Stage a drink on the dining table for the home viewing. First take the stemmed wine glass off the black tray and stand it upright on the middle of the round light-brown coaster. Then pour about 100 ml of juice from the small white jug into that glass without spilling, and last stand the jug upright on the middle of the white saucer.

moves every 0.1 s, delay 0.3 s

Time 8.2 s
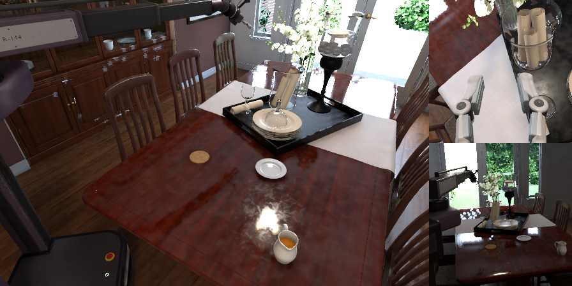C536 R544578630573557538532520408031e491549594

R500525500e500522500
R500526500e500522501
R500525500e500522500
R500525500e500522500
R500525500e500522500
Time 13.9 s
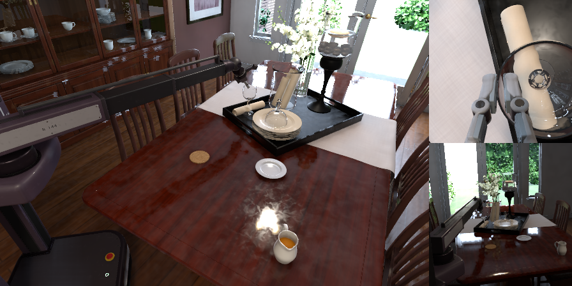C536 R549661623546581536533522408005e508621590

hold
hold
hold
hold
R500495499e500495499
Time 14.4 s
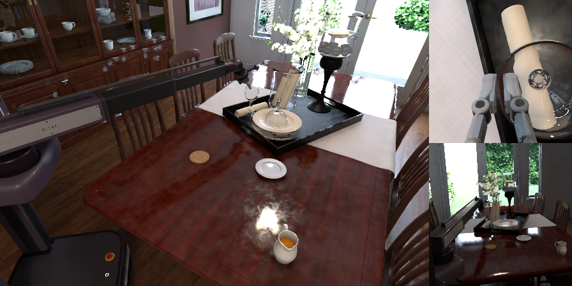C536 R551661620548581535532520408005e510621587

R500488499e500488499
R500482499e500483500
R499483500e499485500
R499491500
hold
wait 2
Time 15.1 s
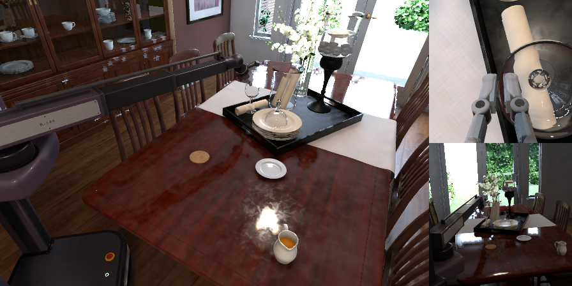C536 R552655620548581535532520408005e510616587

hold
R496497499501500498500
R492494498502500496500
R487491497503500493500
R484488497504500491500
R481487496505500490500
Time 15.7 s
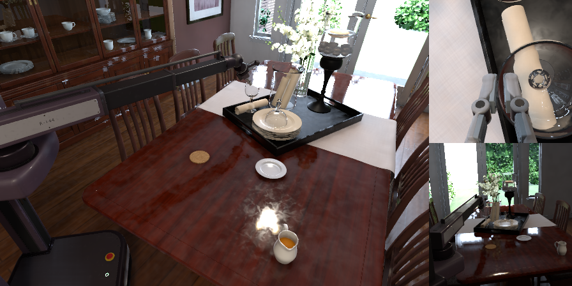C536 R551654620549580535533521408005e509615587

R480485496506500490500
R481485496506500490500
R484487497505500491500
R488490498503500493500
R491493498502500495500
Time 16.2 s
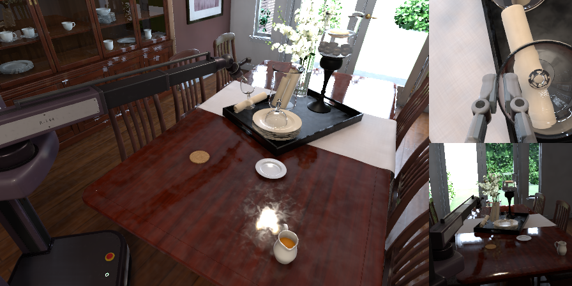C536 R542648618560568542536523410005e495615582

R495496499
hold
hold
hold
hold
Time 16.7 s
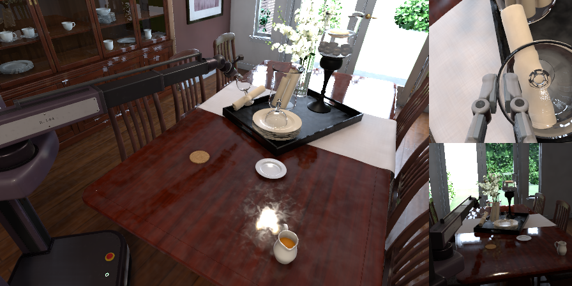C536 R536644617567559545539525411005e486615578

hold
R500501499
R500506499e500508499
R500514500e500515499
R500521500e500520500
R500523500e500522499
R499519500e499521499
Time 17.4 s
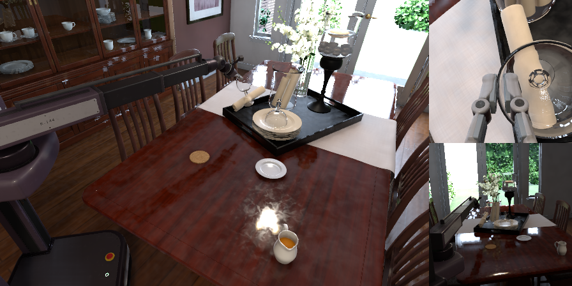C536 R536646617567559545539525411005e486616578

R499511500e499513499
hold
hold
hold
hold
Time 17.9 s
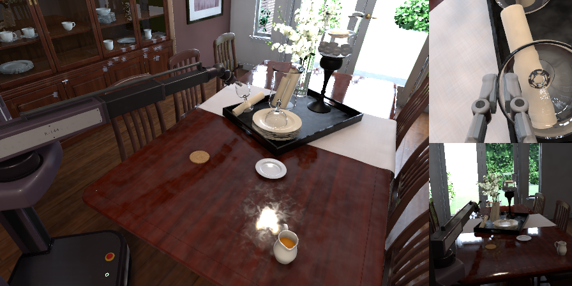C536 R536655617567559545539525411005e486626578

hold
R500500499
R500501499
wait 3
R500500500
R500501500
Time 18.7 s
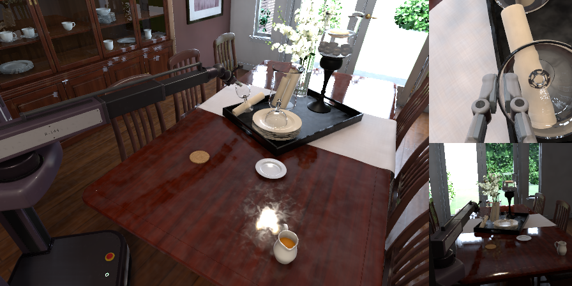C536 R536656617567559545539525411005e486627578

R499502500
hold
hold
hold
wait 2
R500501500
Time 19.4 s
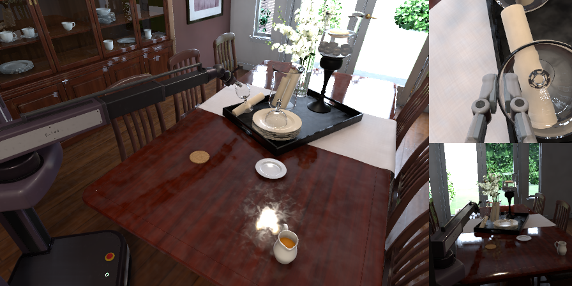C536 R536656617567559545539525411005e486628578

hold
hold
R500499499
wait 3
R500500500
R500503500e500504499
R499504500e500506499
R499503500e499505499
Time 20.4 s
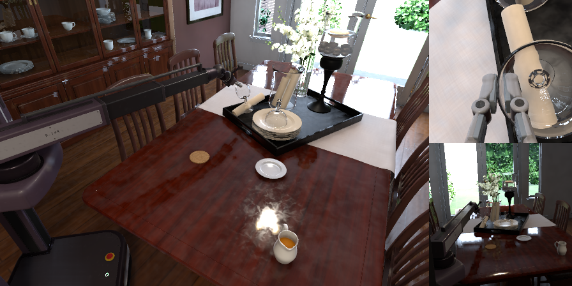C536 R536657617567559545539525411005e486628578

hold
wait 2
R500500499
R500502499e500504499
R500504500e500505499
Re500504499
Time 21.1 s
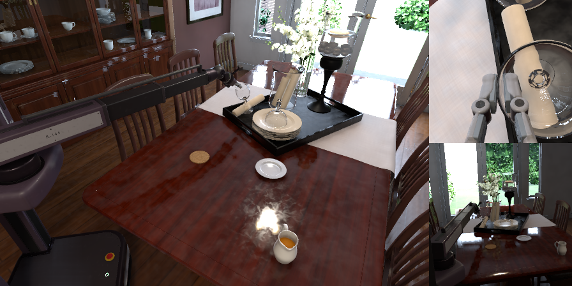C536 R536658617567559545539525411005e486630578

hold
hold
R500498500
R500493500e500495499
R499485499e499487499
R499478499e499480498
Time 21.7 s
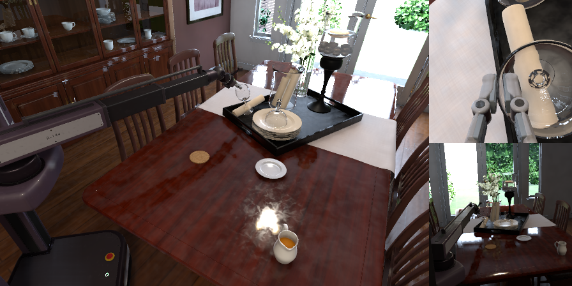C536 R536660617567559545539525411005e486631578

R500475500e500478499
R500478500e500480499
R500486500e500487499
hold
R500499500
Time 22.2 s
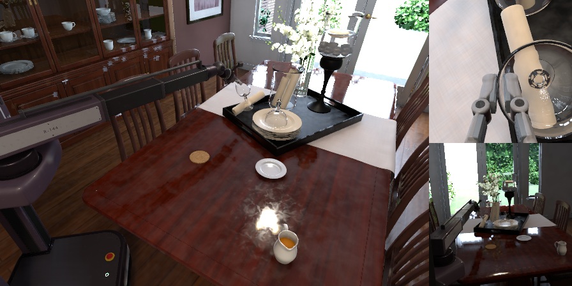C536 R536652617567559545539525411005e486623578

hold
hold
R501501500500502501500
R502503500499505502500
R504505500498508504500
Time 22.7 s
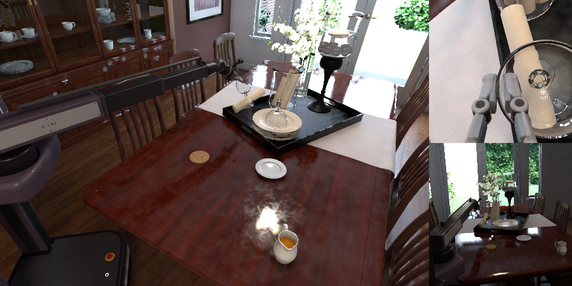C536 R536648617567559545539525411005e486620578

R505507500498511505500
R507509500498513507500
R508510499498514507500
R509510497498514508500
R509509496498514508500
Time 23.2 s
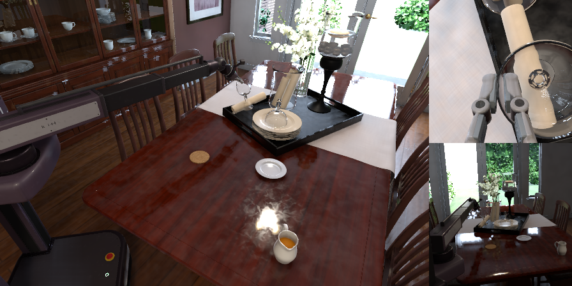C536 R538651617568565535524525406005e487620583

R510508494498515508500
R510508492499515508500
R510507492500512507500
R508506492500510506500
R506504493500508505500
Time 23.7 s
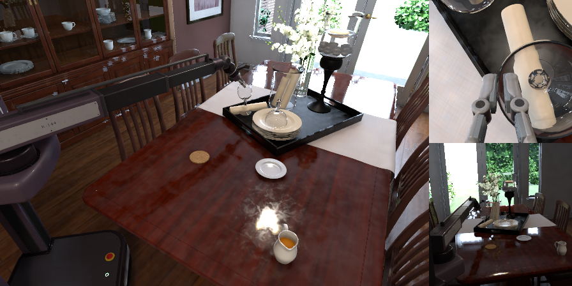C536 R544657615564576514494523403005e494620591

R504503495500506504500
hold
hold
hold
hold
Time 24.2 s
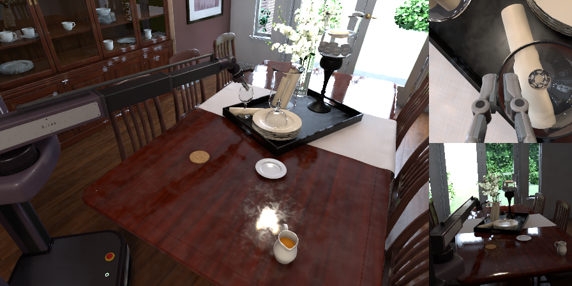C536 R547660612557582505477522405005e501620593

R501499492
R501499483
R501499476
R501499475
R501500479
R501500484
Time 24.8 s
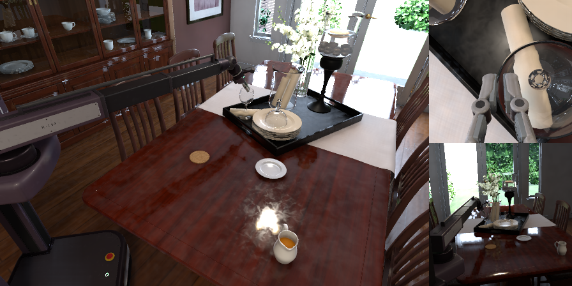C536 R548660607558582505477523405005e502620590

R500500491498501501500
hold
hold
hold
hold
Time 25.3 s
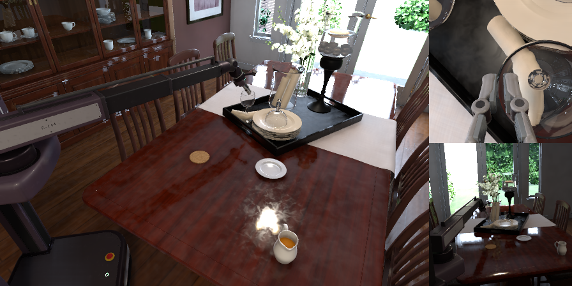C536 R549660599557582505476522405005e502620581

R500499493
R500499486
R500499484
R500500488
R500500493
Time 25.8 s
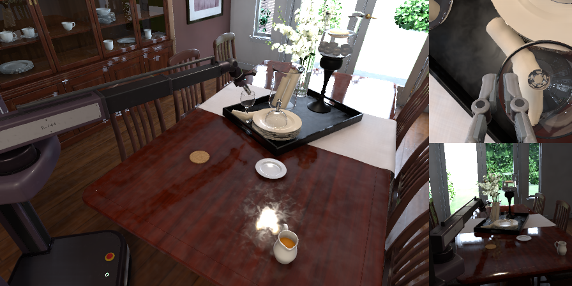C536 R549660597557582505476522405005e502620580

hold
hold
R500500499
R500500498
R500500494
R500500489
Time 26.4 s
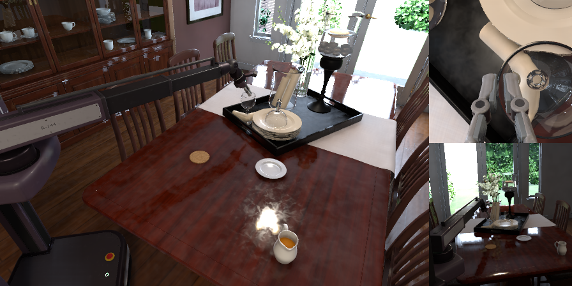C536 R549660593557582505476522406006e502619575

R500500488
R501500489
hold
hold
hold
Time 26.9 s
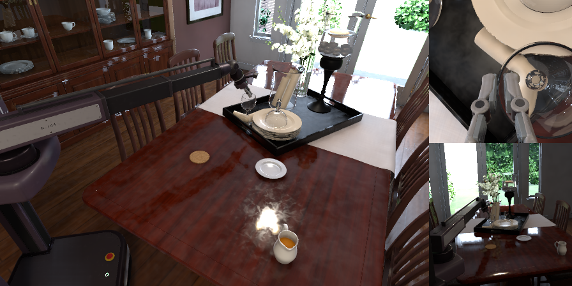C536 R549660589557582505476522406006e503619572

R499499507
R498499515
R497500525
R497500531
R498500531
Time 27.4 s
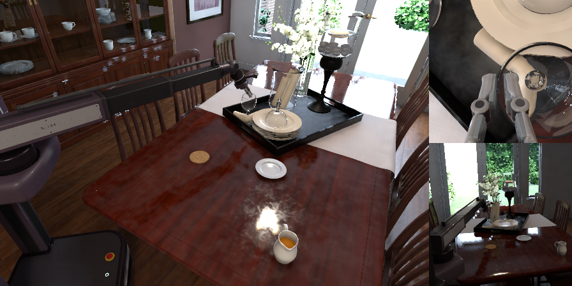C536 R549659591557582505476522405006e503619572

R498500528
R498500520
R498499514
R499499508
hold
